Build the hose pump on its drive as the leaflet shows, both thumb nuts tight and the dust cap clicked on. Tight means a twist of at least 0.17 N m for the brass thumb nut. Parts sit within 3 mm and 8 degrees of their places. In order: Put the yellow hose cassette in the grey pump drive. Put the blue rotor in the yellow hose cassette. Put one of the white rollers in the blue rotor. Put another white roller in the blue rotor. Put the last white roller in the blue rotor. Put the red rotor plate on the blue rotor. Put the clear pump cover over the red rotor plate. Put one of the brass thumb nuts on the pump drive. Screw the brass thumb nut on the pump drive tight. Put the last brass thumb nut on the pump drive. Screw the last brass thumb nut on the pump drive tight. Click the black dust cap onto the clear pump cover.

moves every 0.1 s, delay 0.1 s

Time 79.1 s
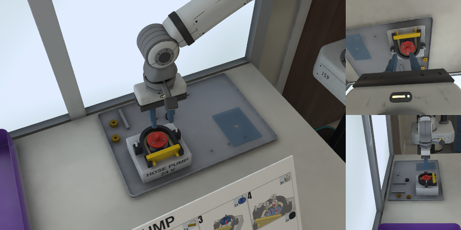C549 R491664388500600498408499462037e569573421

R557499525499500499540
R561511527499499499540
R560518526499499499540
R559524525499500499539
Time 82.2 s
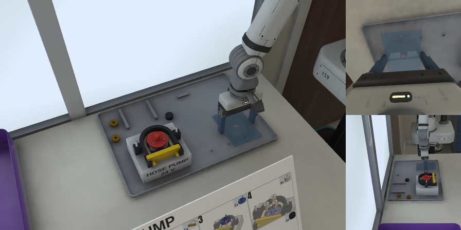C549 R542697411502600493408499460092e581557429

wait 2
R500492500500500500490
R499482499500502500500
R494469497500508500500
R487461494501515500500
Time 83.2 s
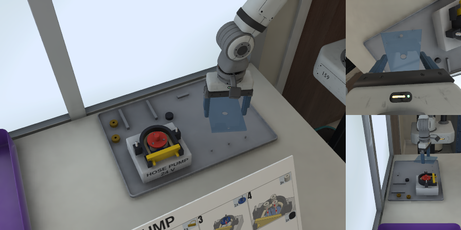C549 R528676405499600495400499500091e589551431

R438477473502545500500
R437481473502546500500
R439487474501544499500
R444493476501541499500
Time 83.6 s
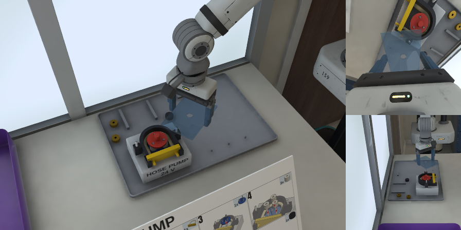C549 R503667393499600499419500559091e579560426

R455504480501535500500
R467513485500528500500
R481518491500518501500
R492516497500509501500
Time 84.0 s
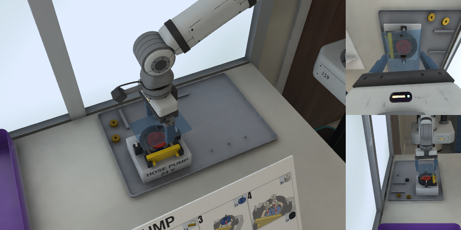C549 R486670386500600500454500589091e566577420

R499509499
hold
hold
hold
hold
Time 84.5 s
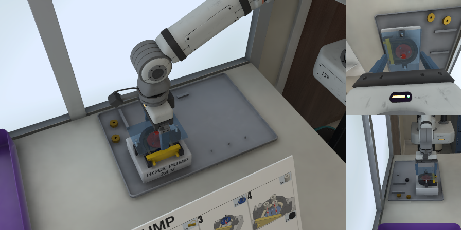C549 R485673385500600501458499591091e564581419

R500501501500500499500
R500502501
R500502501
R500501500
R500502500
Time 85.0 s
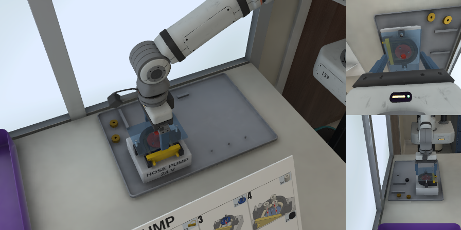C549 R485674386501600501458500591091e564581419

R500503500
R500503500
R501504500
R500505500
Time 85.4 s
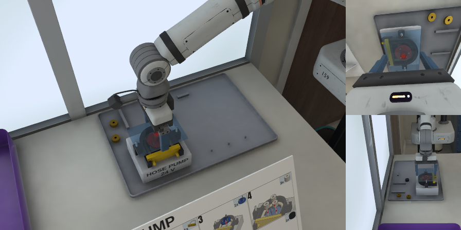C549 R485675386500600501458500591091e564582419

R500505500
R500505500
R500505500
R500505500
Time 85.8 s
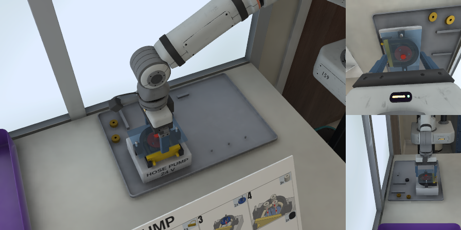C549 R485677386500600501458500591091e563583419

R500503500
hold
hold
R501500500500500500514
